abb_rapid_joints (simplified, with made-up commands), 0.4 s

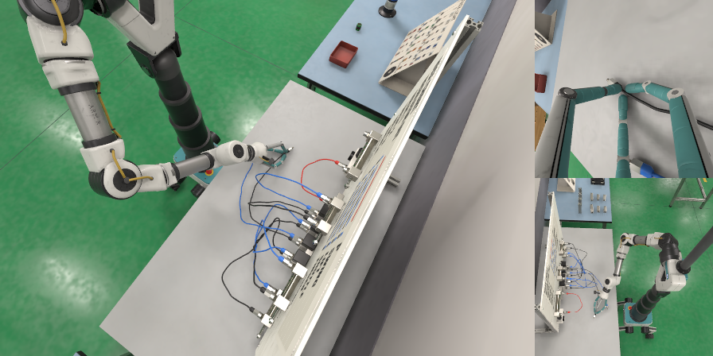R joints 42 33 -105 91 -12 -14 -118, 454 101 13, 32 68 -66, -28 -60 -75, 9, tips 0 -11 199, 10 4 199, -10 4 199. Torso joints 528. Base. Camera 709 -396 1038, -22 33 -92, 81 59 2
MoveAbsJ [41.9,33.3,-104.9,90.7,-12.5,-13.8,-118.1], v10, fine, tool0;
g_MoveTo 8.5;
Set_thumb [0.0,-11.1,199.4];
Set_index [9.6,4.0,198.8];
Set_middle [-9.7,4.0,198.8];
Set_torso [528.2];
Set_base [0.0,0.0,0.0];

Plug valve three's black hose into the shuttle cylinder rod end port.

MoveAbsJ [41.5,33.2,-104.7,90.2,-12.7,-13.6,-118.2], v10, fine, tool0;
g_MoveTo 12.7;
Set_thumb [0.0,7.7,191.8];
Set_index [-13.7,-8.5,188.7];
Set_middle [14.0,-8.6,188.7];
Set_base [0.1,0.0,0.0];
